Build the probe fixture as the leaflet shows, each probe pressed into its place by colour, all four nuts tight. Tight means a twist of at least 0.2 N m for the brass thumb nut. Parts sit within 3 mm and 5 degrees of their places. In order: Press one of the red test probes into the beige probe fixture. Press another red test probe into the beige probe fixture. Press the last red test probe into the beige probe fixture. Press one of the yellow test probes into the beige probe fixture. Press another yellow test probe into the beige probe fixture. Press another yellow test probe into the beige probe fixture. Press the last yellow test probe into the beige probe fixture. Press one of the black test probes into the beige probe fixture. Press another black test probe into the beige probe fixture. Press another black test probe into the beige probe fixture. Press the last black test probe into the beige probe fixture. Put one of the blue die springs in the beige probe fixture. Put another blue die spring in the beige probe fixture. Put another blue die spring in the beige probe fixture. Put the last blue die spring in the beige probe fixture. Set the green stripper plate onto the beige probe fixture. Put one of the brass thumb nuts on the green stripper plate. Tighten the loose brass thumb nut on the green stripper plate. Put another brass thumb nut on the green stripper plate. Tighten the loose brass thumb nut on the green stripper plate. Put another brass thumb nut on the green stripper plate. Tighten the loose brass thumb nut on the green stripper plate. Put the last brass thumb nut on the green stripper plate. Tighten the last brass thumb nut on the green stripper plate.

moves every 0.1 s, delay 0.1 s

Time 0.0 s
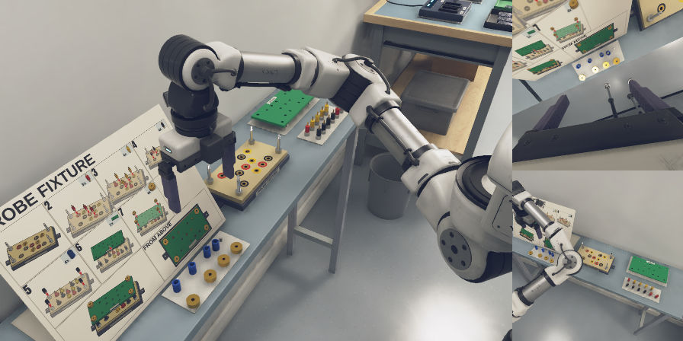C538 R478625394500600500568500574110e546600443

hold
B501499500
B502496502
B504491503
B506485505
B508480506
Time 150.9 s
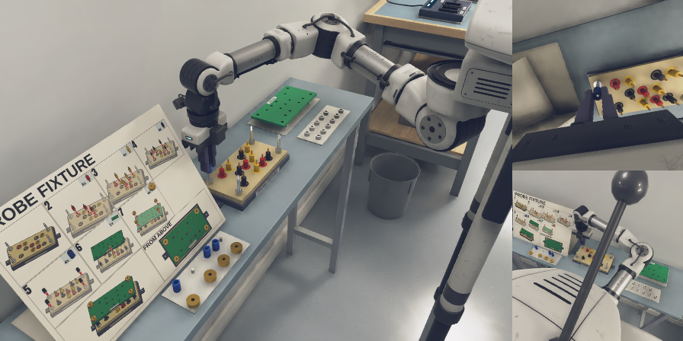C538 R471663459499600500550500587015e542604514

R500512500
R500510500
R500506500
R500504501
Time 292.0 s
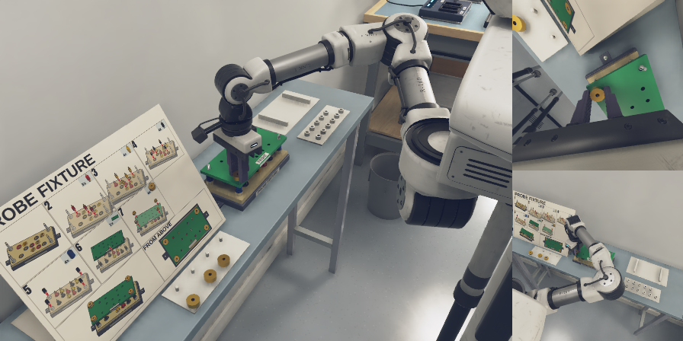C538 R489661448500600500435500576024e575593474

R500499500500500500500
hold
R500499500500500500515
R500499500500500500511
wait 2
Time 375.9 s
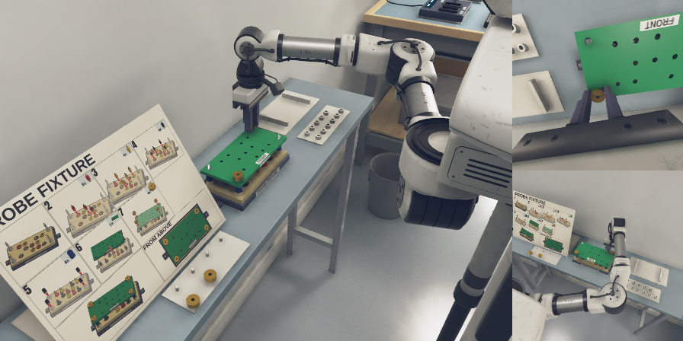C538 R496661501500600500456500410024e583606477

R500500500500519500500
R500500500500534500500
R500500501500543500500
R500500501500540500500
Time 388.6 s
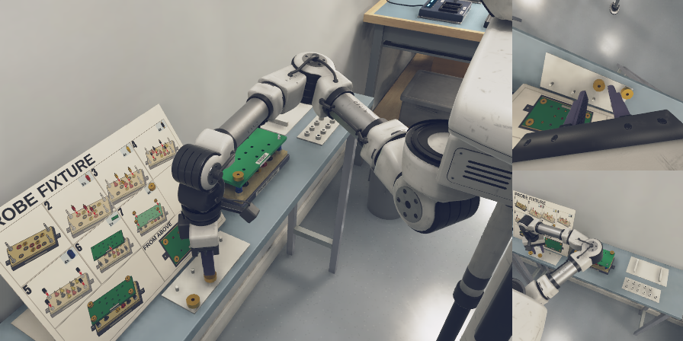C538 R477670392500600500515500401038e528609466

R499507498500494500500
R499504499500496500500
hold
hold
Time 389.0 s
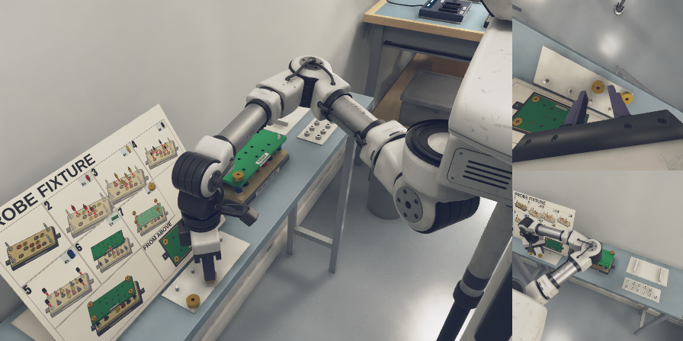C538 R477672391500600500521500402038e528610465

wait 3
R501502499
R502505499
R502508499
R502510500
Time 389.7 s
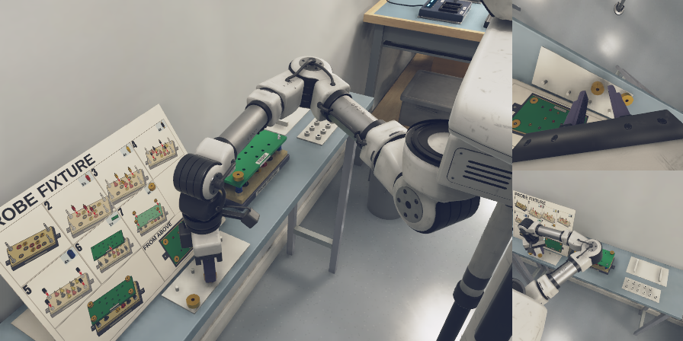C538 R477674391500600500521500402038e528611466

R502510500
R501508499
R500506499
R500505500
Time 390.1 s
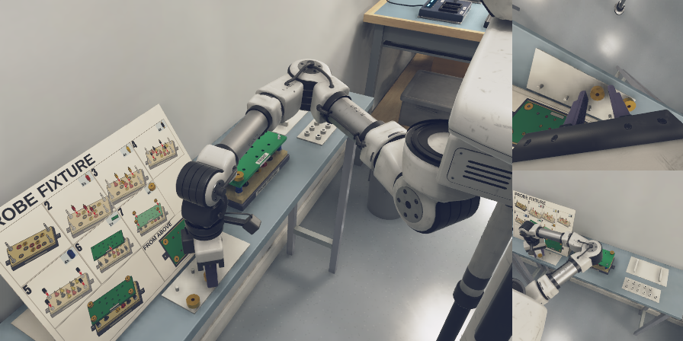C538 R478677391500600501521501402038e527612466

R500503500
hold
R500500500
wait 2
R499500500
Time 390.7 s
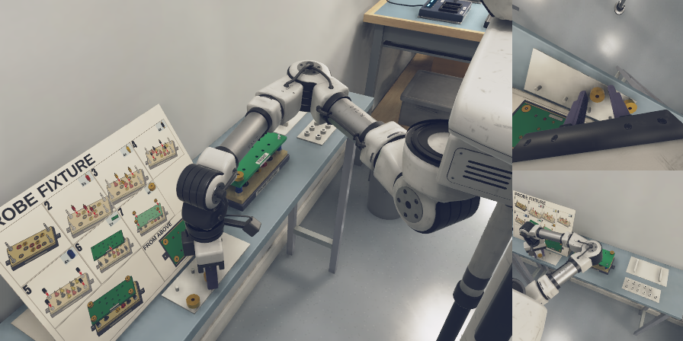C538 R478678391500600500521500402038e527612466

R498500500500500500462
hold
hold
hold
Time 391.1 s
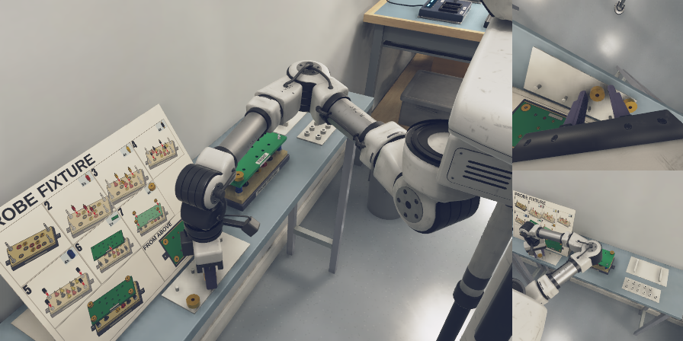C538 R477678391500600500521500402030e527612466

hold
hold
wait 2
R500497499
R500493499
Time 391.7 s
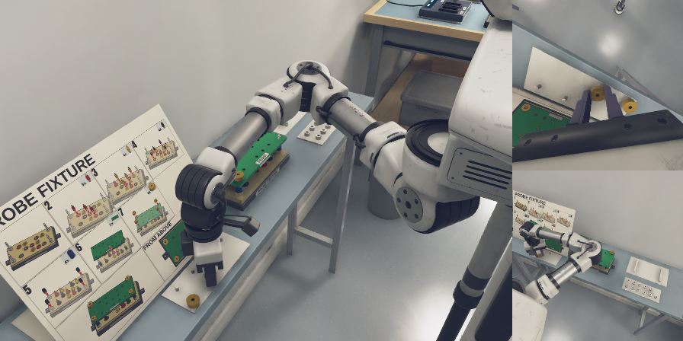C538 R477678391500600500521500402025e527612465

R500487500
R501483502500499500500
R503482506500495500500
R505483509500491500500
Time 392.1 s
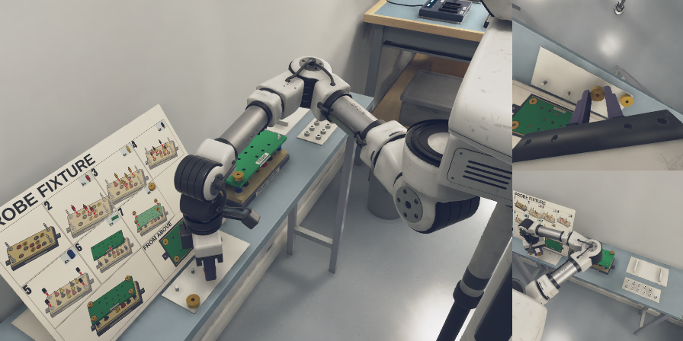C538 R478672391500600500524500403025e529609466

R506484514500487500500
R506484517500483499500
R507483520500481499500
R508483520500480500500e520502510
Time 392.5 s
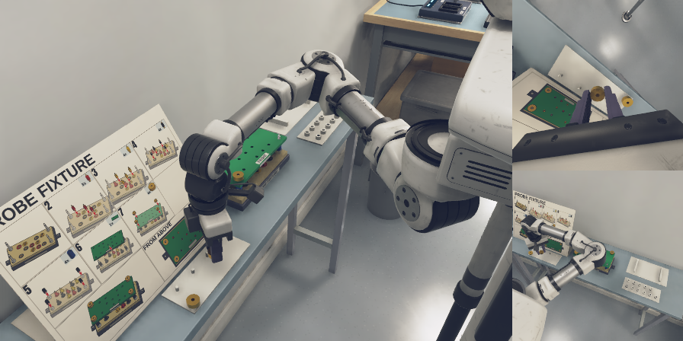C538 R480665398500600500545500410025e535608469

R508482521500480500500
R508483522500480500500
R510487526500480500500
R513491530500480500500
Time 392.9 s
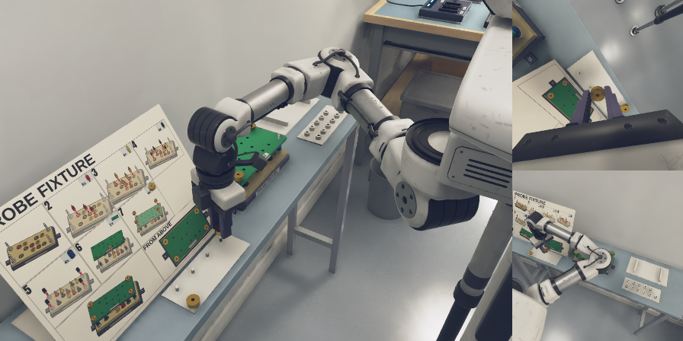C538 R484659407500600500568500427025e545609473

R513492534500480500500
R512493536501480499500
R511493536501480500500
R512494535500480500500e535493504
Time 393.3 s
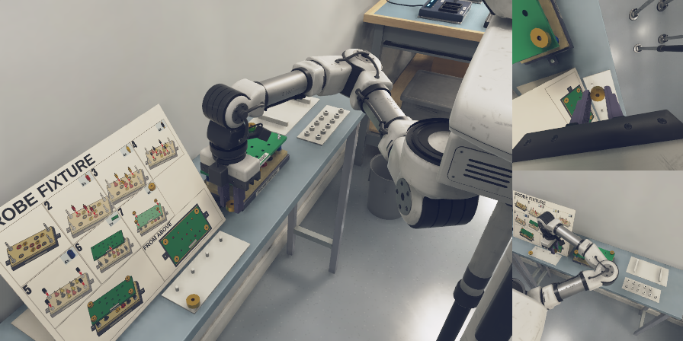C538 R489656422500600500586500449025e558612477

R514494535500480500500
R516493535500480500500e535496502
R515494535500479500500e535493500
R514495536500479500500e533490498
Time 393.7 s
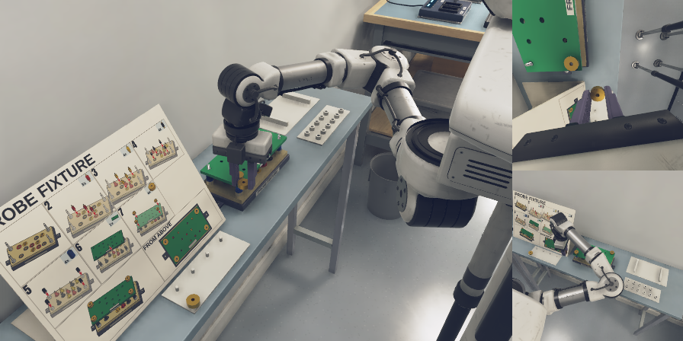C538 R494653436499600500597501475025e573609478

R514496537501480499500
R514496538501480500500e529498497
R513498537500480500500e528494496
R513499536500480500500
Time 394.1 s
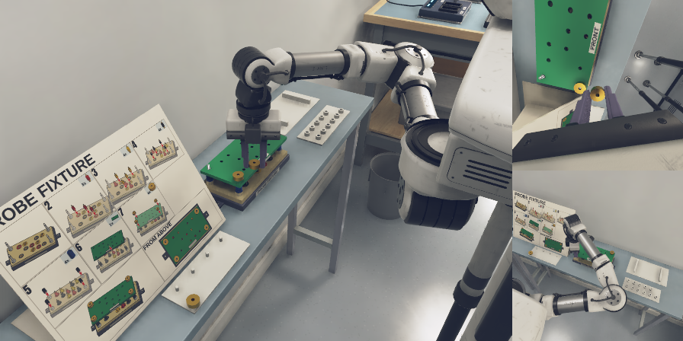C538 R500652451500600500600500504025e586607477

R512500536500480500500
R512502537501479500500e519500496
R513500538501479500500e520490494
R514499538501480500500
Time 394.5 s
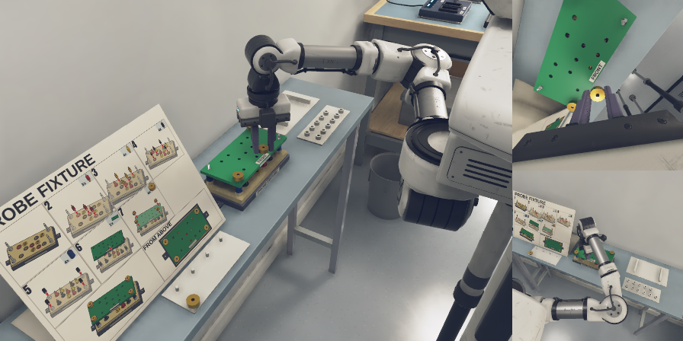C538 R505652466500600500595500532025e594607476

R514500537500480500500
R513502536500480499500
R512503532500481500500
R511504528500482500500
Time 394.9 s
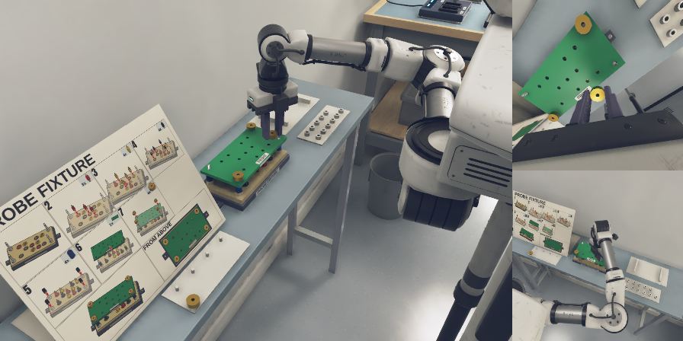C538 R510652481500600500582500557025e599610475

R510505524501484500500
R508504521501486500500
R505506515500489500500
R503507509500491500500
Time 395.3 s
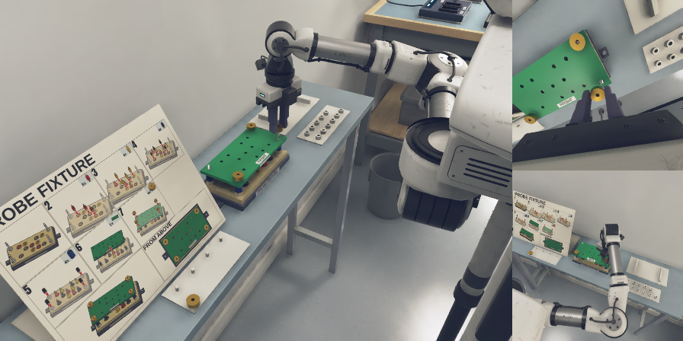C538 R514654489500600500569501572025e601612474

R501508504500494500500
R500506502501496500500
R500503501
R500501500500499500500
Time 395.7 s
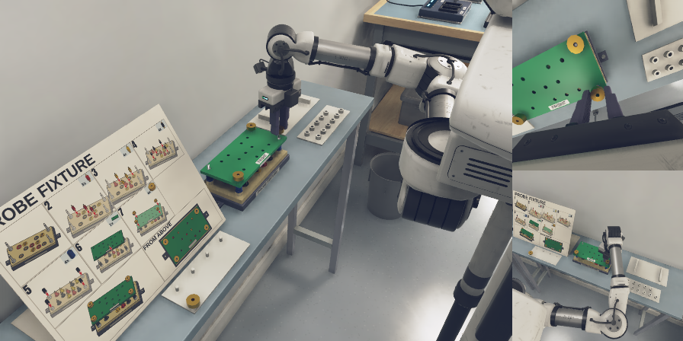C538 R514657491500600500564500577025e602614475

hold
hold
R500499500
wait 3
R500501500
R500503500
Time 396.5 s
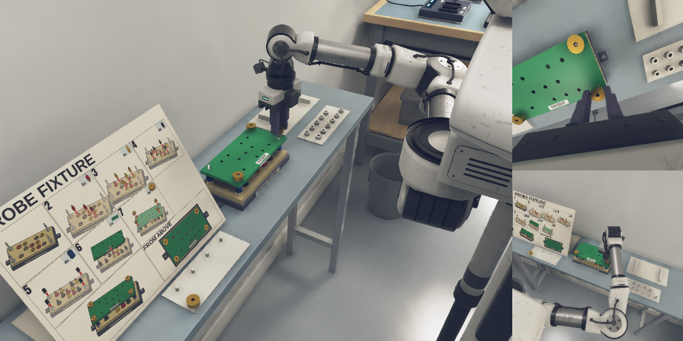C538 R514657491500600500564500577025e602614474

R500503500
R500502500
R500501500
hold
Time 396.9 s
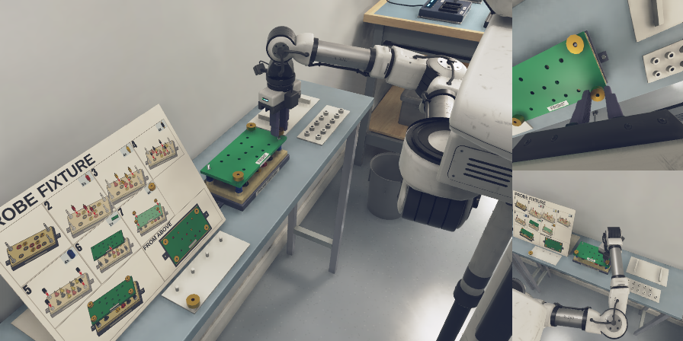C538 R514658491500600500564500577025e602615475

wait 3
R500501500
R500502499
R500503500
R500503500
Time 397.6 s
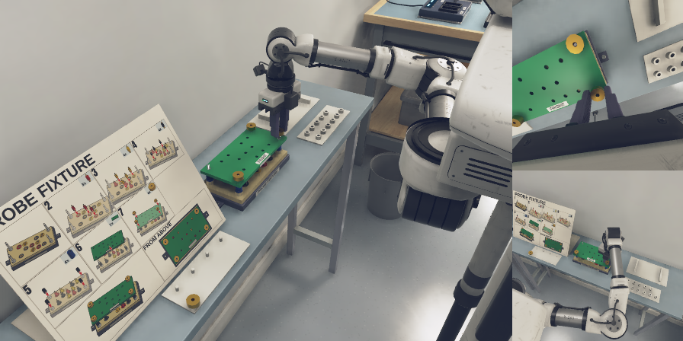C538 R514659490500600500564500577025e602615475

hold
R500501500
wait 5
R500501500
R500502500
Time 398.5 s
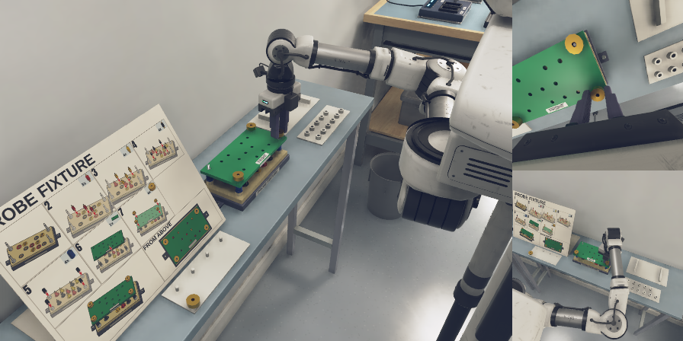C538 R514659491500600500564500577025e602615475

R501502500
R501502500
hold
R500502499
hold
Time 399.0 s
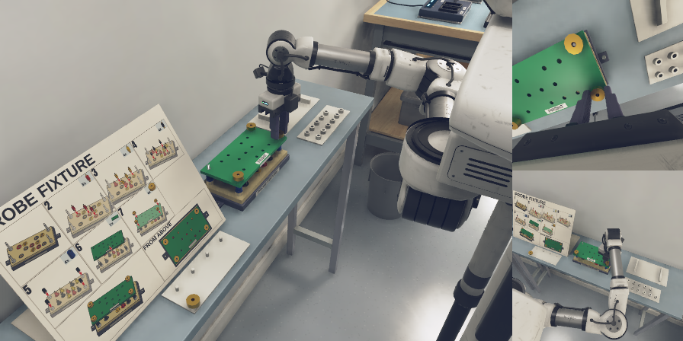C538 R514660491500600500564500577025e602616475

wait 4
R501502499500508500500
R501502499500518500500
R501502500499530500500
R500502500499538500500
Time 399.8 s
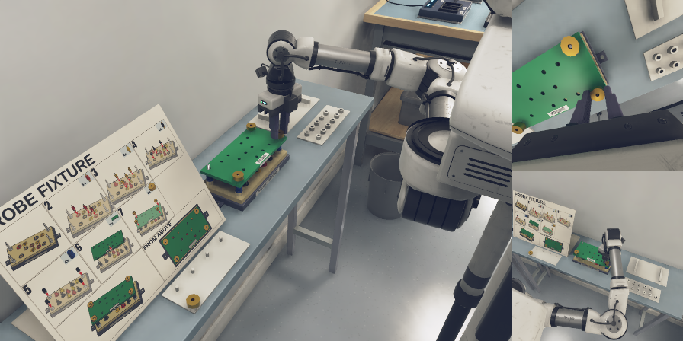C538 R514660491499600501575500566025e602615474

R500502500499543500500
R500502500500545500500
R501502500500545500500
R501502500500545500500
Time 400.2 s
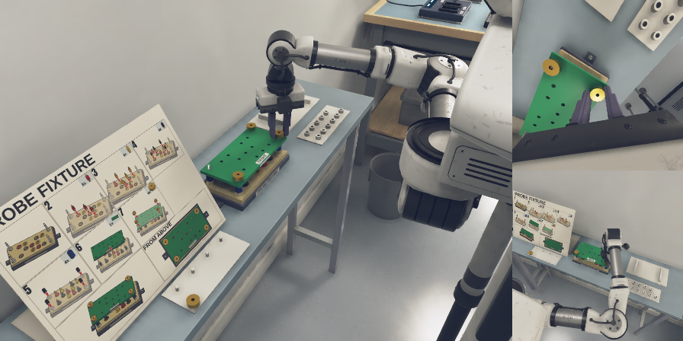C538 R514660491499600501599500512025e602613474

R500502500499545500500
R500502501499545500500
R500502501500545500500
R500502501500545500500
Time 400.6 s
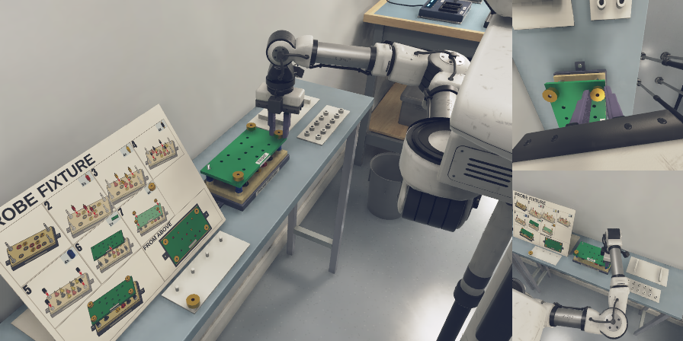C538 R514660491500600500588500452025e602610474

R501501500500545500500
R501501500500545500500
R501501500500545499500
R501501500500545499500
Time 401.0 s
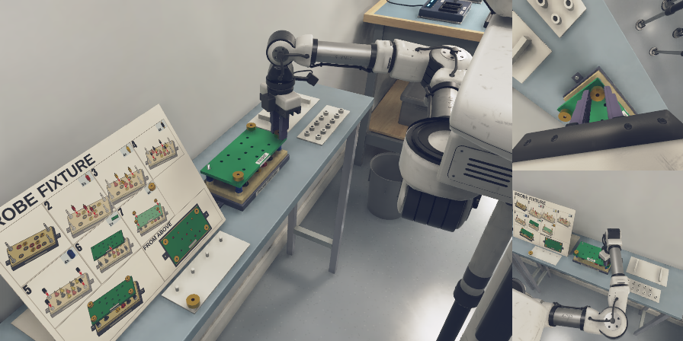C538 R514660491500600500542500409025e603607473

R501501500500545500500
R501501500500544500500
R501501500500544500500
R501501499500544499500
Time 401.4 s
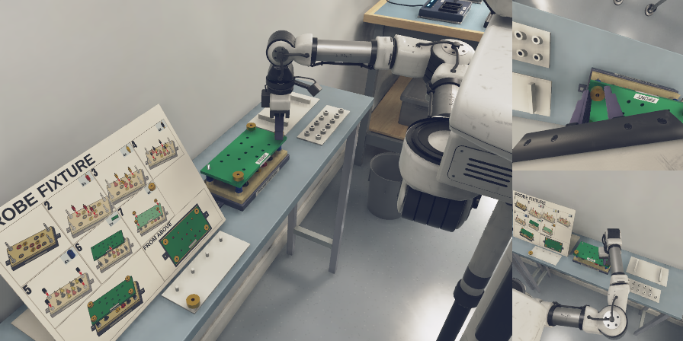C538 R514660491500600500481500402025e603603472

R501501499499545499500
R501501499499545500500
R501501500500544500500
R501501500500544500500
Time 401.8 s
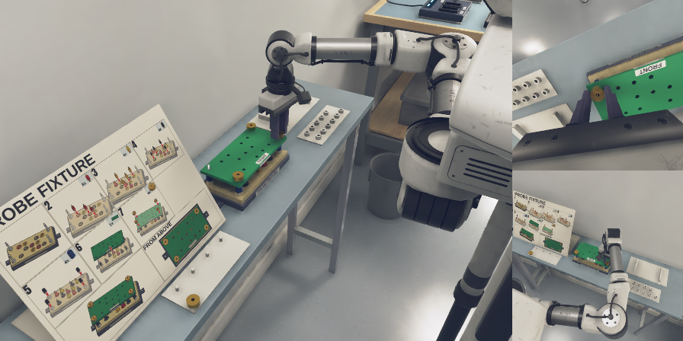C538 R514660491500600500427500431025e603599471

R501501500500544500500
R501501500500545500500e499493498
R501501500499545500500
R501501500499544500500
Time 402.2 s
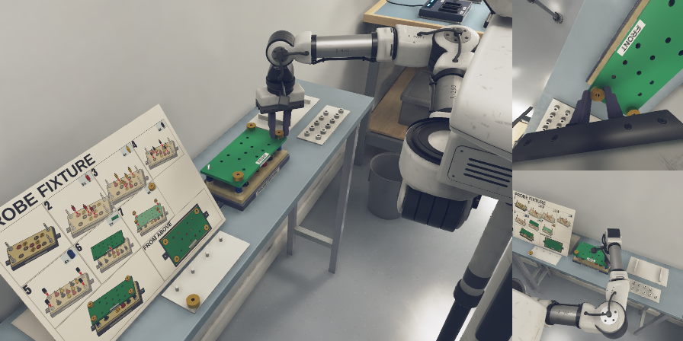C538 R514660491500600500401500487025e602596471

R502501500500544500500
R502501500500544499500e500502500
R502501500500544499500
R501501499500543500500e500500500
